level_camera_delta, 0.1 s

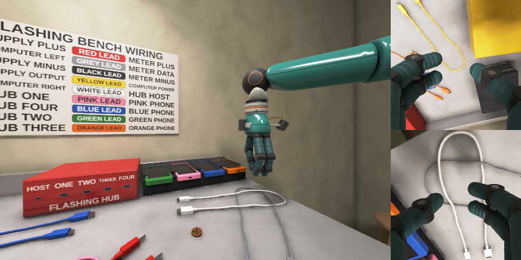R 166 104 359, 0 100 0, 0 0 -100, 26, tips 0 -22 146, 12 21 147, -12 21 147. L -536 -78 -28, 0 100 0, -100 0 2, 30, tips 0 24 146, 12 -23 146, -12 -23 146. Base. Head -8 0. Camera 186, 0 0 100, 100 0 0

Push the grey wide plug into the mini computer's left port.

R498499499500500500499t500500500i500500500m500500500 L498501499500500500501t500500499i500500500m500500500 B502490478 E500500
